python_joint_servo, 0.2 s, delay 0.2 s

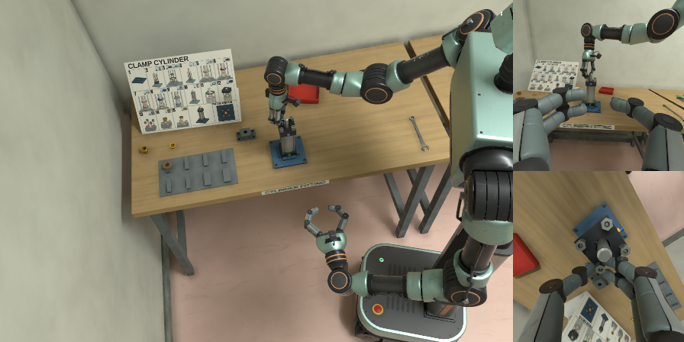R joints 41 3 55 2 -97 -77, 623 -261 1042, 0 0 -100, 24 97 0, 9, tips 0 -13 146, 12 13 147, -12 13 147. L joints -11 11 83 114 -73 -20, 422 95 1080, 37 -92 11, -93 -37 0, 29, tips 0 24 129, 12 -23 131, -12 -23 131. Torso joints 943. Base. Camera 371 761 2317, 19 -52 -84, -97 -21 -9
right.servo_j([0.720, 0.045, 0.966, 0.035, -1.685, -1.351])
right.gripper.move(0.009)
right.move_thumb(0.000, -0.013, 0.146)
right.move_index(0.012, 0.013, 0.147)
right.move_middle(-0.012, 0.013, 0.147)
left.servo_j([-0.187, 0.191, 1.457, 1.982, -1.266, -0.352])
left.gripper.move(0.029)
left.move_thumb(0.000, 0.024, 0.129)
left.move_index(0.012, -0.023, 0.131)
left.move_middle(-0.012, -0.023, 0.131)
torso.move(0.943)
base.move(0.000, 0.000, 0.000)

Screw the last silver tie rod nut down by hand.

right.servo_j([0.719, 0.044, 0.969, 0.034, -1.687, -1.280])
right.gripper.move(0.000)
right.move_thumb(0.000, -0.011, 0.146)
right.move_index(0.012, 0.005, 0.147)
right.move_middle(-0.012, 0.011, 0.147)
left.move_index(0.012, -0.022, 0.131)
left.move_middle(-0.012, -0.023, 0.130)
